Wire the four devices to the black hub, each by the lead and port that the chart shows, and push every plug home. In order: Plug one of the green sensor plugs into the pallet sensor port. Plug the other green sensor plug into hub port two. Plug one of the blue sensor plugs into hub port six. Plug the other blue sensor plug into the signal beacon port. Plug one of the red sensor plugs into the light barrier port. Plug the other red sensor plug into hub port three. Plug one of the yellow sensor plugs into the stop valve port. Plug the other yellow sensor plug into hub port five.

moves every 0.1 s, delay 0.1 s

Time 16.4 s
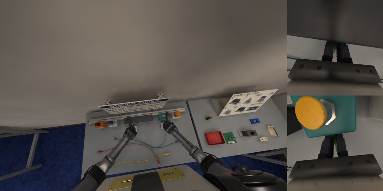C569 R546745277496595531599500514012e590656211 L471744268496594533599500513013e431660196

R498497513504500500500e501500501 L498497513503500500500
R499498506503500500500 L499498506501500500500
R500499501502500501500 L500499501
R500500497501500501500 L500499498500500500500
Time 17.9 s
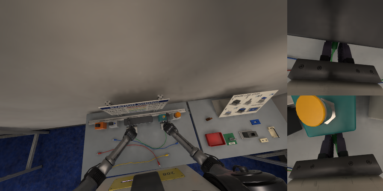C568 R546745276495595532599500513015e591656208 L471745267496594533599500513022e431661194

R500500499
hold
hold
hold
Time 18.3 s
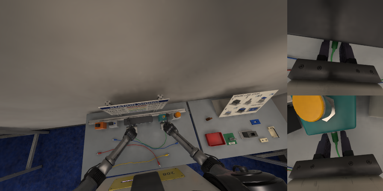C568 R546745276496595532599500513026e591656208 L471745267495594533599500513026e431661194

R502490494 L500492495
R504480487500501500500 L500485489
R508479481500505500500 L497481483500498500500
R510485481500510500500 L493482484500496500500
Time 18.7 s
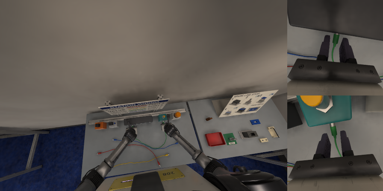C568 R547740272496595532599500512026e594654205 L471741264496594533599500513026e430660191

R512490481500517500500 L486487486500489500500
R514495481500523500500 L482493487500482500500
R516499481500527500500 L479498486500479500500
R518501481500528500500 L476500487500479500500
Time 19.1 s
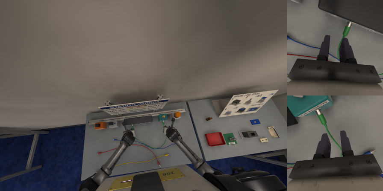C568 R553736264504595532599500485026e592652193 L465736258490594532595500532026e429658182

R519502480500527500500 L474502487500478500500e503496484
R519502480500527499500e481496477 L474502487500478500500
R519502481500527499500 L474502487500478500500
R518502481500527500500 L474503487500479500500
